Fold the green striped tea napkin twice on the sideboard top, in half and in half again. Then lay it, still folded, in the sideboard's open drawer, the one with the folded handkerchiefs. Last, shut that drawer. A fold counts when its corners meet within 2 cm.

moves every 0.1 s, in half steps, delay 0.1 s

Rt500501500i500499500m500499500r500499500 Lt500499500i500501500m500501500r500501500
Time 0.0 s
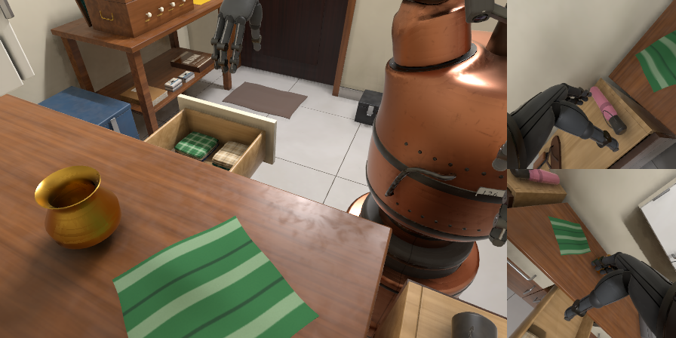C542 R496558391499600501456500410080t513490603i518589604m503590605r489590602e552454432 L557551302500600500544500590081t513510603i518411604m503411605r489410602e605466380

R497504482500504500500t500512501i500488501m500488500r500488500 L485508498500508500500t500489501i500512501m500512500r500512500
R490512453500510500500t500511501i500486501 L460522498500518500500i500514501
R485518436500512500500t500514501i500487501m500488500r500489500 L444532494500524500500t500486501i500513501m500512500r500512500
R485520436500512500500t500512500i500489500m500488500r500489500 L444536494500524500500t500488500i500511500m500512500r500512500
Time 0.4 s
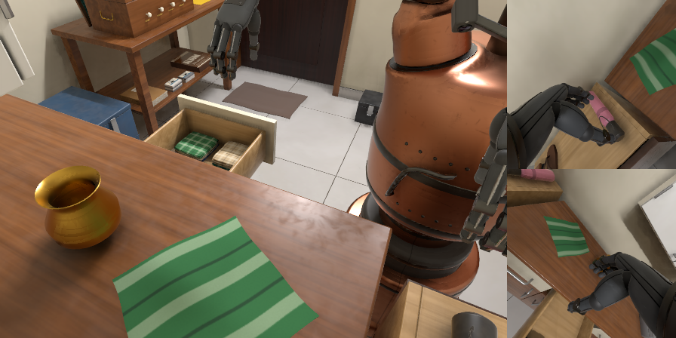C542 R494560382499600500450500413063t513501605i518575606m503578605r489578602e547456431 L550555302500600500554500584063t513499605i518425606m503422605r489422602e603468373

R486520439500512500500t500512500i500489500m500488500r500488500 L449534497501522502500t500488500i500511500m500512500r500512500
R488518447498512501500t500511500i500490500m500488500r500488500 L455530497501520502500t500489500i500510500m500512500r500512500
R490516461498510501500t500511500i500488500m500488500r500488500 L463524496500516500500t500489500i500512500m500512500r500512500
R493516469500506500500t500510500i500494500m500489500r500489500 L470522498500514500500t500490500i500506500m500511500r500511500
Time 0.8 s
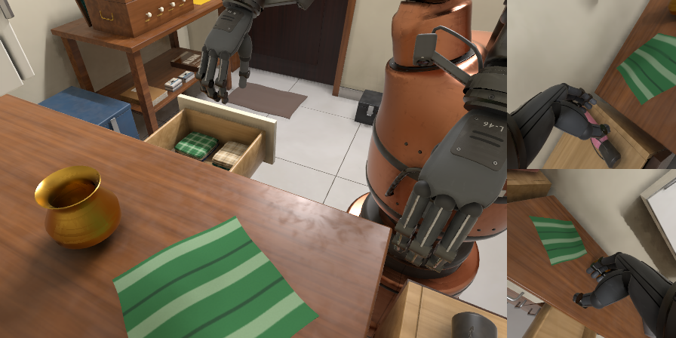C542 R491564371500600500444500417039t513513605i518564606m503565605r490566602e540459428 L540561301500600500565500576039t513487605i518436606m503435605r490435602e601472366

R493516471501506502500t500508500i500493500m500495500r500494500 L475520499501512502500t500492500i500507500m500505500r500505500
R495514470499508502500t500503500m500496500r500496500e488506460 L476520497501512502500t500497500m500504500r500504500
R494514466499508502500t500502499i500496499e490506459 L474520497500512500500m500501500
R489526455500510500500t501510497i500493498m500495499e482514441 L461534497500518500500t500494498i500505498m500504499
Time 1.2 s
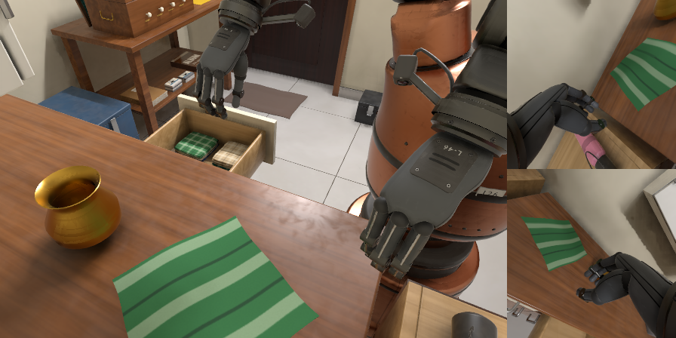C542 R490568364500600500440500420022t513522605i518556606m503557606r490557602e535461421 L534566300500600500572500569023t513479605i518444606m503443605r490443602e599476360

R482542432500514500500t500501500i500500499m500499500e479526404 L439554498501526502500t500498500i500500499m500501500
R480556418501518502500i500502501e482536384 L429568492501530502500i500499500
R481564416501518502500i500503501e485546381 L431574492501532502500
R482566426499516502500 L436572494501530502500
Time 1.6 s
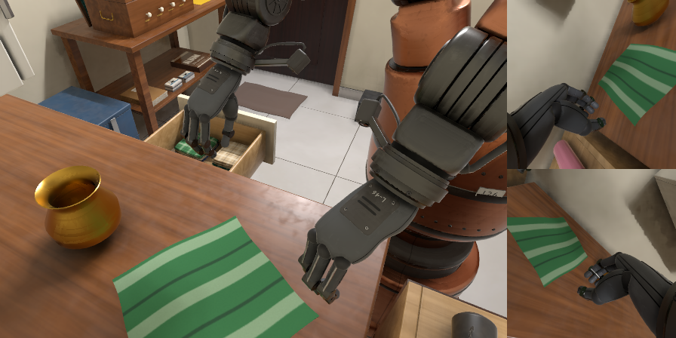C542 R485580347500600500430500428019t513524604i518556605m503555605r490556602e530469396 L519580299500600500586500551020t513477605i518444605m503445605r490444602e593492346

R485570436498514501500 L443570498501526502500
R489564449498512501500 L454564499501520502500
R492552461500508500500 L466552498500516500500
R497532476500506500500 L480530498
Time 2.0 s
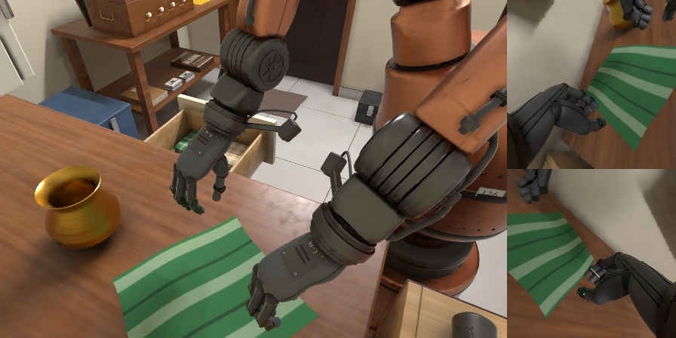C542 R482594335500600500424500435019t513523605i518555605m503555605r490556602e528481379 L508594298500600500593500536020t513477605i518444605m503445605r490444602e589511339

R500512492 L494510500499504502500
L501500502
hold
hold
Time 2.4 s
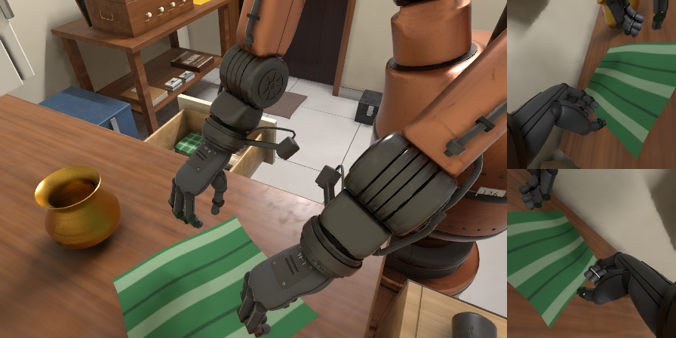C542 R482596334500600500423499436019t513523605i518555605m503555605r490556602e528483377 L507596298499600500594501534020t513477605i518444605m503445605r490444602e589513338

hold
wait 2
L498498501
hold
hold
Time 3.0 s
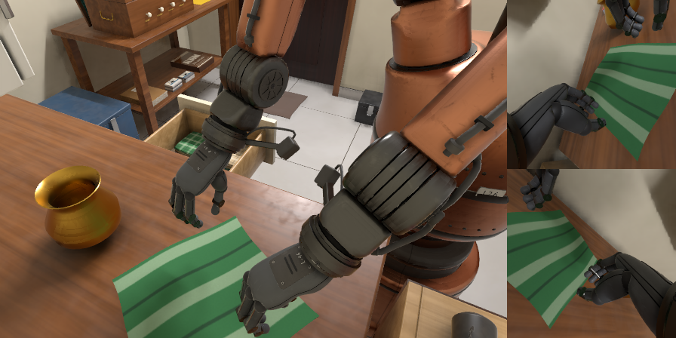C542 R482596334500600500423499436019t513523605i518555605m503555605r490556602e528483377 L507596298499600500594501534020t513477605i518444605m503445605r490444602e589513338

R500502500 L502502501
R502520499 L502520499
R501540498 L503540497
R501550498 L501550498
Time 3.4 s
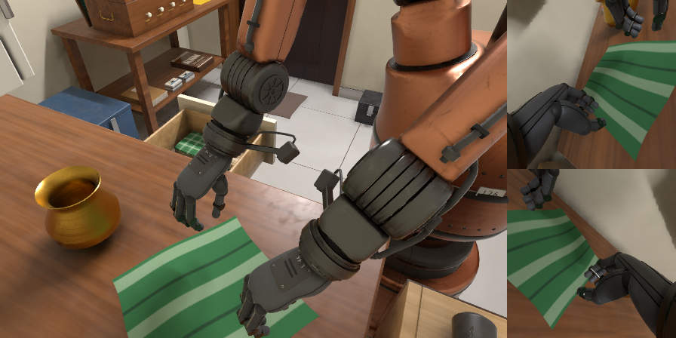C542 R482599333500600500424499436019t513523605i518555605m503555605r490556602e527484376 L507599298499600500594501534020t513477605i518444605m503445605r490444602e589514338

R501548498 L502548499
R502542499 L502542499
R502534501 L502534499
R501520502 L502520499
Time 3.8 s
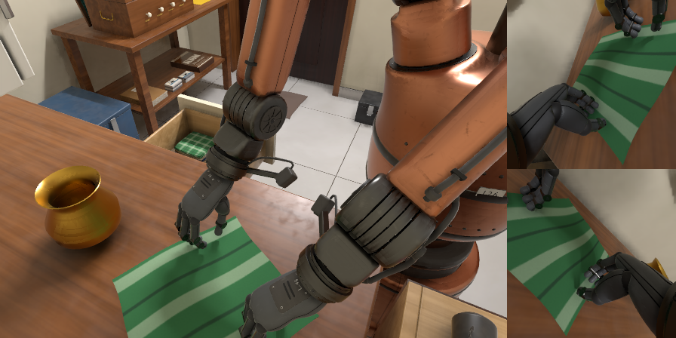C542 R482610333500600500423499436019t513523605i518555605m503555605r490556602e524494372 L507609298499600499594502534021t513478605i518444605m503445605r490444602e588523337

hold
hold
hold
Rm500501500 Le493508506
hold
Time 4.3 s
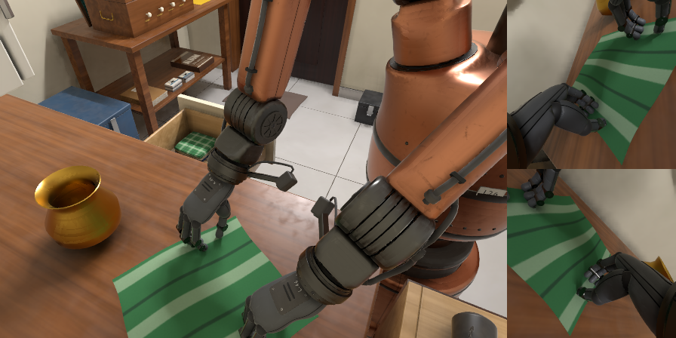C542 R483610333499600499423499436020t513523605i518555605m503555605r490556602e523494371 L507609298499600499594502534020t513477605i518444605m503445605r490444602e588524337

Le490506516
Lm500499500
Rt500501500 Lt499500500e488510514
hold
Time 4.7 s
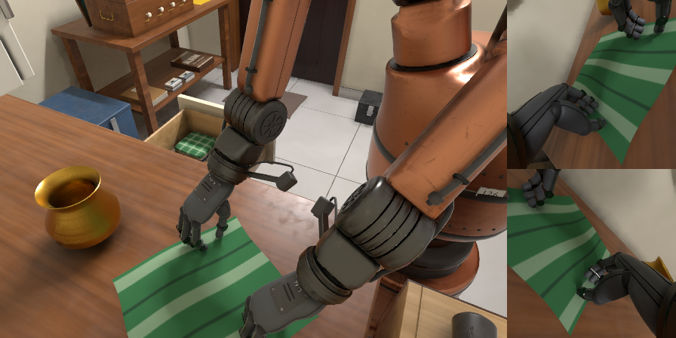C542 R483610333500600499423499436020t513523604i518555605m503556605r490556602e523494371 L507609298499600500594501534020t513477604i518444605m504444605r490444602e585524341

R497502505500496500500 L503514510499498498500e487502521
R496504522500490500500 L509510531499490498500e486474529
R495504539500486500500 L514506554502484499500e490452530
R495504547500484500500t499499500 L518506568502484499500i500501500
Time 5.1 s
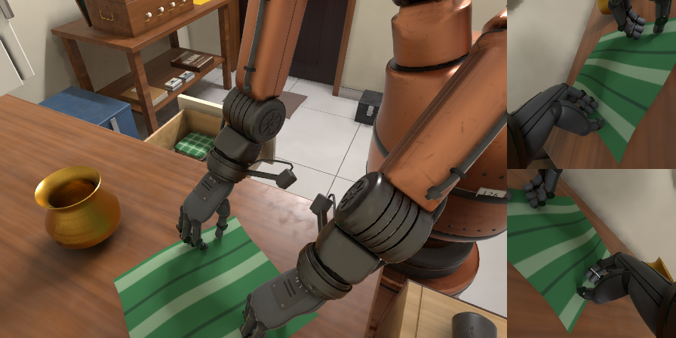C542 R482610336499600499427499432018t514525604i518555605m503556605r490556602e520494376 L508609301499600499592501539019t511476604i517444605m504444605r490444602e583518346

R496504549500482500500t499498500 L520506567499484498500t501502500
R497504547500482500500 L518506566499484498500
R498504549500482500500t498497501 L518506568501482498500t502502501
R498504549502482499500t498497501 L518508568501482498500t502502501m499500500
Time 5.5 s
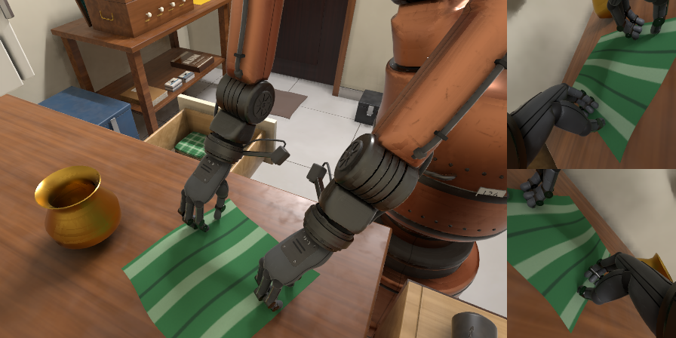C542 R481611346499600499436498423018t513525604i518555605m503556605r490556602e513493387 L512609315498600499586502550020t512476604i517444605m504444605r490444602e582509353

R497504547501484498500t498496501 L518508566501484498500
R499504546499484498500 L518508568501484498500
R499504546500482500500 L518510568499484498500e490486545
R500504548500482500500t499495501 L518510568499484498500t502503501m501500500
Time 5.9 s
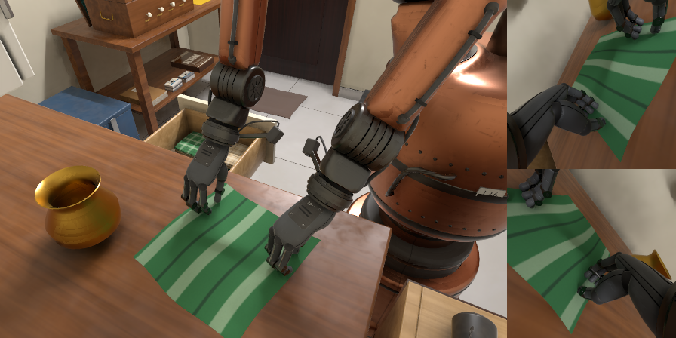C542 R481610354499600499445499417018t513525604i518555605m503556605r490556602e510493395 L515609327499600499580501560019t512476604i517444605m503444605r490444602e581505360

R499504546500484500500 L518510568501484498500i501501500
R501504546501484498500 L518510568501484498500t501505501
R501506546501484498500 L518510566501484498500t501505501
R500504542500486500500t498495500 L515512562501484498500
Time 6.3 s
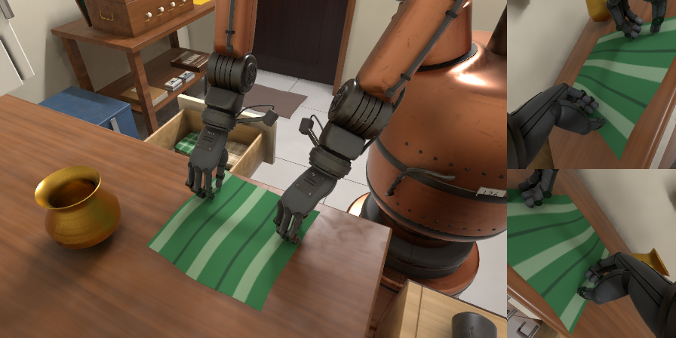C542 R481610364499600499456499410019t513524604i518555605m503556605r490556602e507492406 L518609341499600499572502569018t513475604i518444605m504444605r490444602e580502372

R502504535500488500500 L514512552501488498500t501506501
R501504518 L509512531
R500504506
Rt499496501 Li499501500
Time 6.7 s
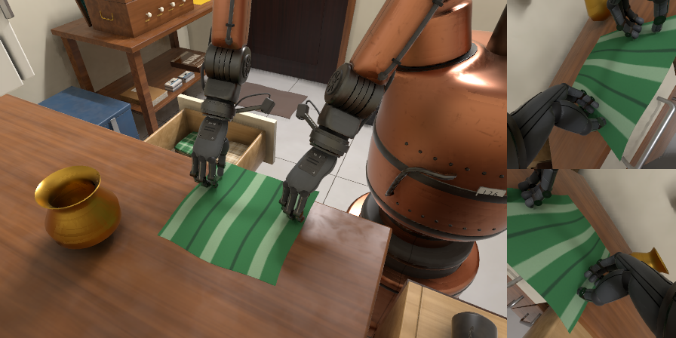C542 R481611370499600499463499407020t512523604i518555605m503556605r490556602e506493412 L520609351499600499566501575019t513476604i518444605m504444605r490444602e579501379

Ri500501500 Lt500506501
Le498506494
Le500506473
Le503504455
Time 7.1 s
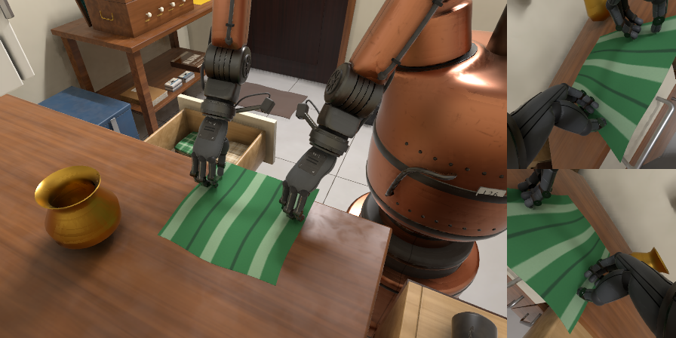C542 R481611370500600499463499407020t512523604i518556605m503556605r490556602e506493412 L520609351499600499566501575020t513477605i517444605m504444605r490444602e580500376

Le503508449
R499504504t499491501i500505500m500505500r500505500 L506510505t500511500i500496499m500495500r500495500e504510451
R502502508t500479500i500515500m500515500r500511500 L507502510500500500500t500523499i500484499m500485500r500489500e504502472
R504498513496500501500t500476499r500511500 L508492514498500501500t500525498i500481499r500489500
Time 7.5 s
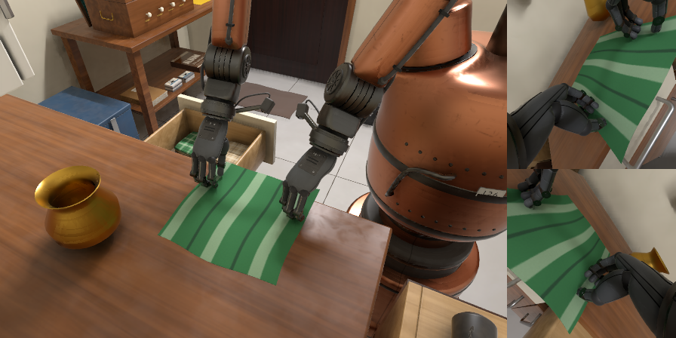C542 R481611370500600499463499407022t512522604i518557605m503556605r489557602e506493412 L520609351499600499566501575021t513478604i517444605m504443605r489443602e581501368

R505488517491500505500t500478498r500510500 L508482512493500504500t499523498i500487500m500487500r500489500
R505476515485500507500t500487498i500503500 L508476512488500510500t499504500i500497501m500496500
R507474515481500508500t500503500 L508478514483500513500t499493501
R510482518478500509500t500509501 L512484517482500516500t500490501m500501500
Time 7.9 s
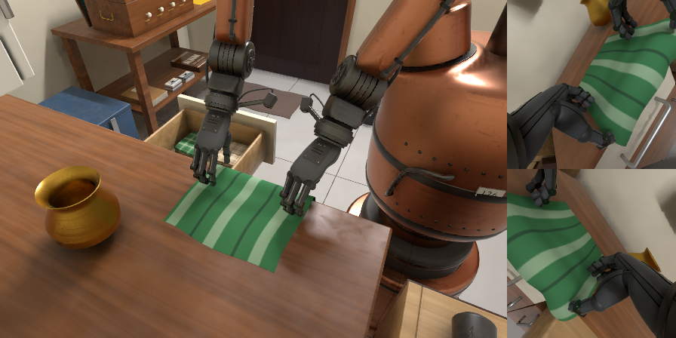C542 R482607373496600491464490407061t512497603i518571605m503570605r489570603e507490417 L521605354494600493566510575061t513501604i517428605m504428605r489430602e582497372

R511488524475500507500t500510501 L513488523480500516500i500501500
R513492529473500508500 L514492527478500517500t500497500
R516496531472500511500t500503500 L517496530477500520500
R514500531472500511500 L519498530477500520500
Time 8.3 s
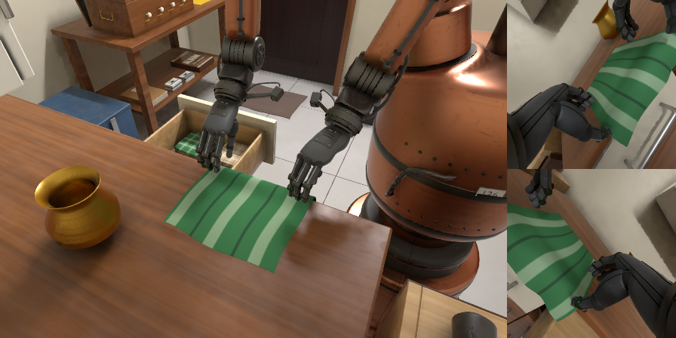C542 R485605378489595472465470411051t512507604i518571605m503571605r489571603e505494424 L524603359481595478563530572051t513493604i517429606m504429605r489429602e580498381

R514506531472500511500 L517506530477498520500
R513514529472500511500 L514514527477500520500
R511534522478500509500 L513534521482500516500
R506550513487500504500 L507550510488500510500e482570518
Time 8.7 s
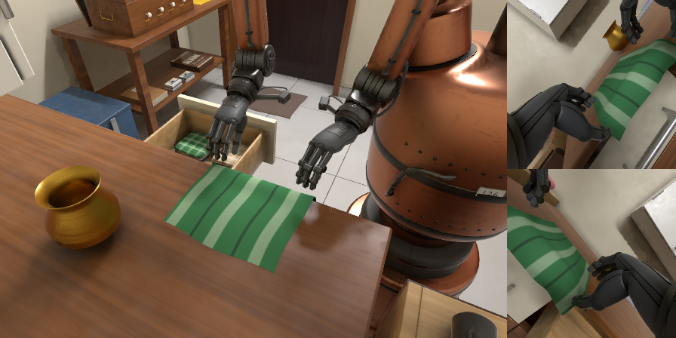C542 R488607384482586453468450420050t512508604i518571605m503571605r489571602e500507432 L527605365467586462557550565051t513492604i517429606m504429605r489429602e578508393

R498540494494500502500 L500540494e487548491
R492516480 L492518480e493522483
R495504483 L493504483500500500500e497508490
R498500494 Le499504496
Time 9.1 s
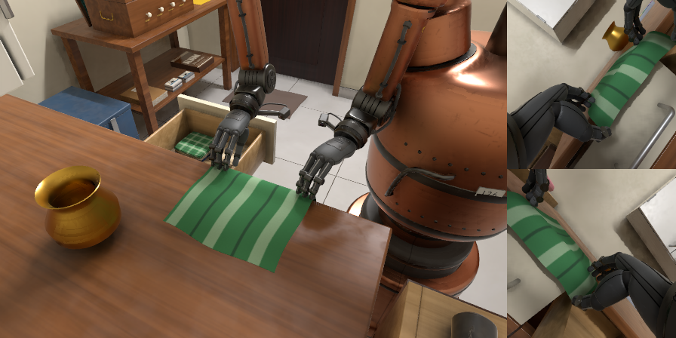C542 R487613382480584449469446422050t512508604i518571605m503571605r489571602e499513432 L526611363464584459555554563051t513492604i517429606m504429605r489429602e576514391

hold
hold
hold
hold
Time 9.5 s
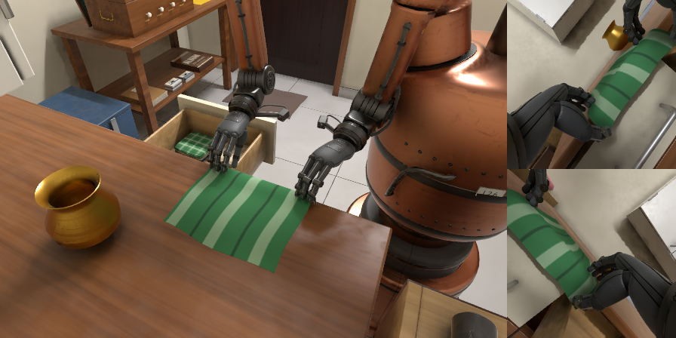C542 R487613382480584450469446422050t512508604i518571605m503571605r489571603e499513432 L526611363464584459556554563051t513492604i517429606m504429605r489429602e576514391

L502500499
hold
L501500498
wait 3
R500506500t500494500i500506500m500506500r500507500 L500504500t500506500i500494500m500494500r500494500
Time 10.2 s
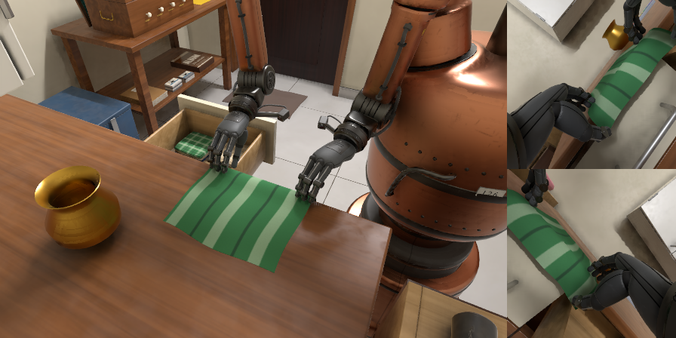C542 R487613382480584450469446422050t512508604i518571605m503571605r489571602e499513432 L526612363464584459556554563051t513492604i517429606m504429605r489429602e576514391

R500512500 L499510498
R499512498 L499514496t500505500
R499510496 L498512494
R497506490 L498506492
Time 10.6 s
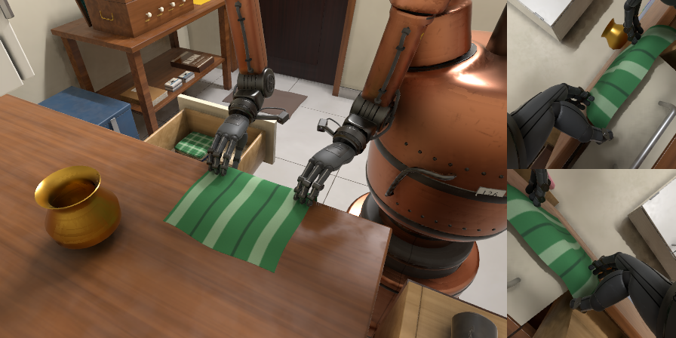C542 R487616382480584450469446422061t512502604i518576606m503576605r489577603e498516431 L526614362464584459556554563062t512498604i517424606m504423605r489423602e575517390

R496502487 L495502489
R493502483 L493502483
R493502483 L493500483i500501500
R497500490500500500500 L495500489
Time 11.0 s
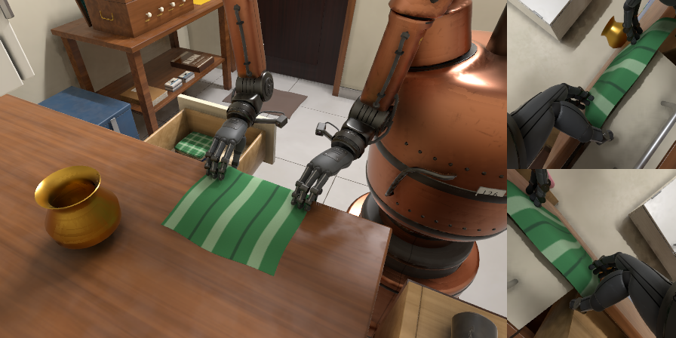C542 R485616379480584449469446422062t512502604i518577605m503577605r489577603e498516430 L525614359464584459555555563063t512498604i517422605m504423605r489423602e575517389

R499500496
hold
hold
hold
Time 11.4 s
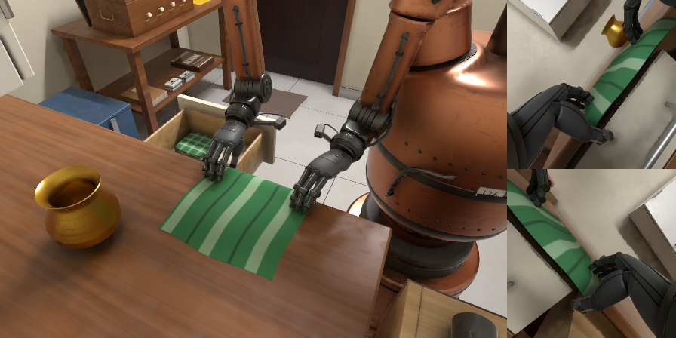C542 R485616378480584449469445422062t512502604i518577605m503577605r489577603e498516429 L524614358464584459555555563063t512498604i517423605m504423605r489423602e575517388

Li501501500
Li501502500
hold
Li500502500
hold
Rt500506500i500495500m500495500r500496500 Lt500494500i500507500m500505500r500504500
R499498498 Li500506500
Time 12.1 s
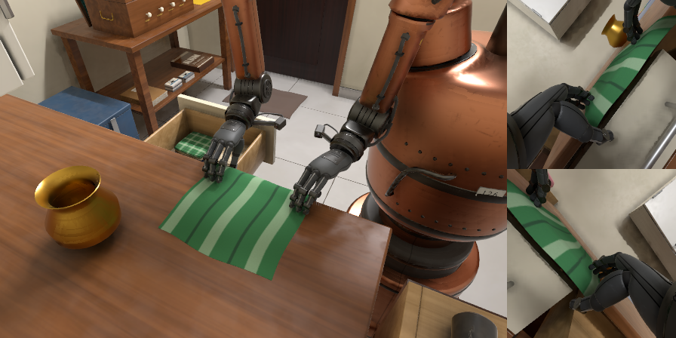C542 R485616378480584449469445422062t512502604i518577605m503577605r489577603e498516429 L524614358464584459555554563063t512498604i518423605m504423605r489423602e575517388

Rt500506500m500495500r500496500 L501498502t500494500i500506500m500505500r500504500
R499498498t500505500i500495500m500495500r500496500 L500498500t500495500i500506500m500505500r500505500
R499496498t500505500i500495500m500495500r500496500 L499496498t500495500i500506500m500505500r500505500
R499496496t500505500i500495500m500495500r500495500 L499496496t500495500i500506500m500505500r500505500
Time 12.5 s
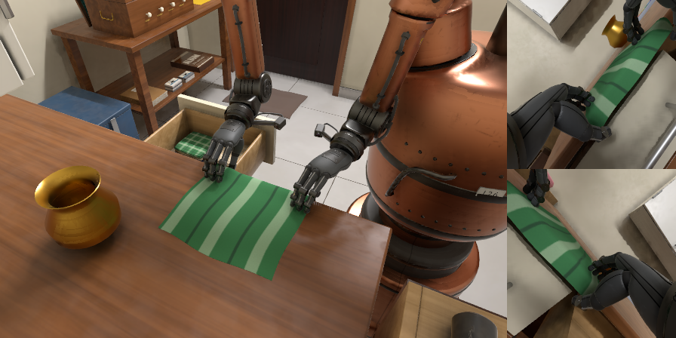C542 R485616378480584449469445422050t512509604i518572605m503573605r489572602e498516429 L524614358464584459555555563051t513491604i518428605m504428605r489429602e575517388

R499496496t500504500i500495500m500495500r500495500 L499496496t500496500i500506500m500505500r500505500
R499496496t500504500i500495500m500495500r500495500 L499496496t500496500m500505500r500505500
R499496498i500495500m500495500r500495500 Lt500496500i499505500m500505500r500505500
R501494502t500503500i500495500m500495500r500495500 L501496502i499505500m500505500r500505500
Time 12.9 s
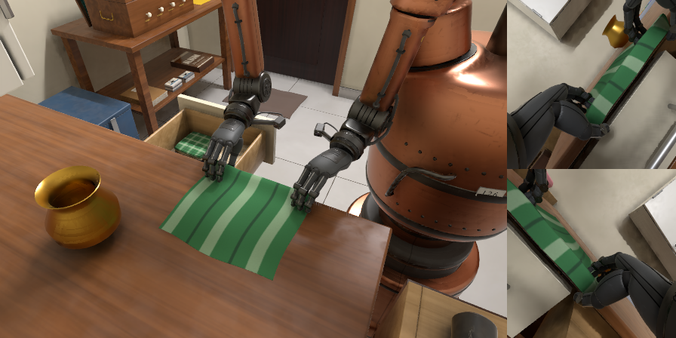C542 R484615377480584449469446422040t512514604i518567605m503568605r489566603e498515429 L524613358464584459556554563041t513486604i518433605m504433605r489435602e575516388

R502494506t500503500i500495500m500495500r500494500 L504494505t500496500i500505500m500505500r500506500
R502492508t500504500i500495500m500495500r500494500 L504492507i500504500m500505500r500506500
R504492507i500495500m500495500r500494500 L502492506t500496500i500504500m500505500r500506500
R504492505t500498500i500495500m500495500r500494500 L502492506t500496500i500504500m500505500r500506500
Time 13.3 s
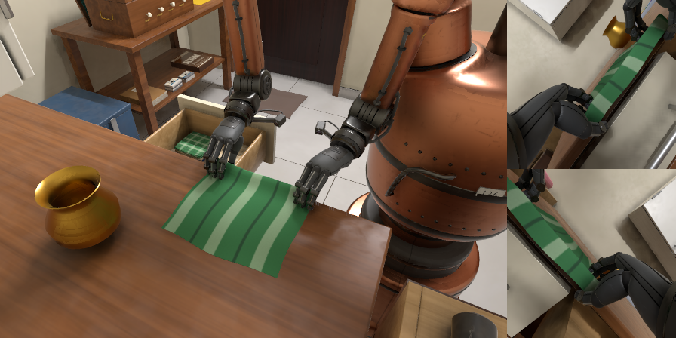C542 R485613378480584449469446422031t513518604i518561605m503562605r490559603e498513430 L524612359464584459556554563031t513482604i518439605m504438605r489442602e576515388

R504494505i500495500m500495500r500494500 L504494505t500496500i500504500m500505500r500506500
R504494505i500495500m500495500r500494500 L504494505t500496500i500504500m500505500r500506500
R502494506i500495500m500495500r500494500 L502494508t500496500i500504500m500505500r500506500
R502494506i500495500m500495500r500494500 L502494508t500496500i500504500m500505500r500506500
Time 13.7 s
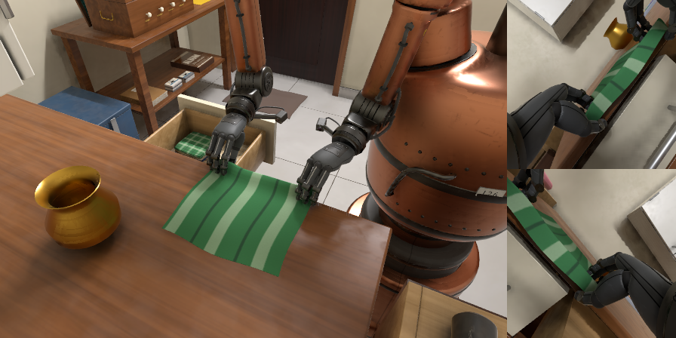C542 R486612379480584449469446422027t512515604i518555605m503555605r489552603e499512430 L525610360464584459556554563022t513478604i518443605m504445605r489449603e576513389

R504496507i500494500m500495500r500494499 L504494505t500496500i500504500m500505500r500506500
R504496507i500494500m500495500r500494499 L504496505t500496500i500504500m500505500r500506499
R504496505i500494500m500495500r500494500 L504496505t500495500i500505500m500505500r500506499
R504498505i500494500m500495500r500495500 L504498505t500495500i500505500m500505500r500506500
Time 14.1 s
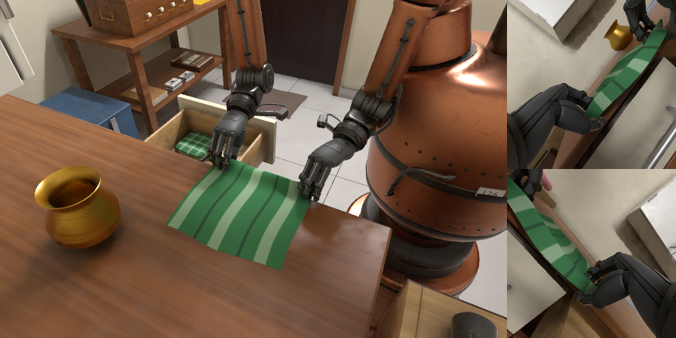C542 R486611380480584449469446422022t512515604i518549606m503550605r489546602e499511431 L525609361464584459556554563013t513474605i518447605m504450606r489455602e576513389

R502500506i500494499m500495500r500495500 Lt500495500i500505500m500505500
R501500504i500493499m500495500r500496500 L501500502t500495500i500505500m500506500r500503500
Ri500494498m500494499 L501498502t500495500i500505500m500506500
Rm500494500 Lt500494500i500506500m500506500
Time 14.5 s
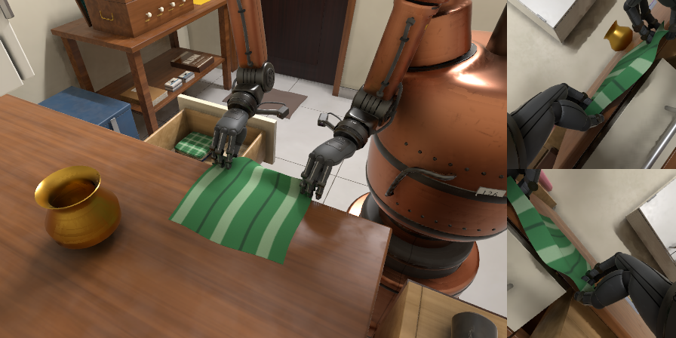C542 R486611381480584449469446422015t512515604i518542605m503544606r489539602e499511431 L526609362464584459556554563002t513469605i518453606m504456606r489461602e576512390

Rt500506500i500501500m500499500 Lt500493499i500506499
Rt502522496i499493498m500497498 Lt500492499i500507498
Rt503535488i498485493m501493495 Lt501486496i499508498m500506497
Rt505539481i497479488m501489493 Lt503470487i498516493m501510494
